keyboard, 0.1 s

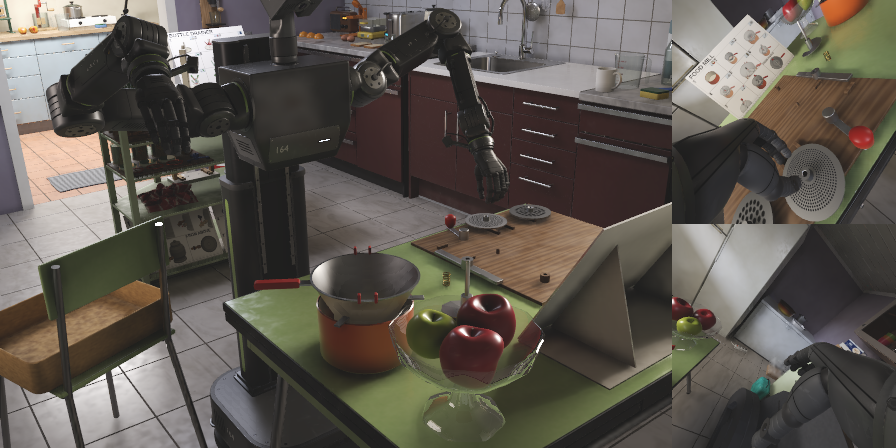R -250 266 1013, 10 97 -24, 39 -26 -88, 81, tips 13 -10 103, 18 89 104, 3 89 105, -11 90 102, -24 88 86. L 351 591 1646, -1 100 -1, -32 1 95, 24, tips 12 -21 104, 18 -58 105, 4 -57 106, -11 -58 102, -23 -60 92. Camera 671, -2 37 93, 100 4 0

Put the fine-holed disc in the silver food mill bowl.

L> z4 thumb 0 3 1 index 0 -4 1 middle -1 -2 0 ring 0 1 -1
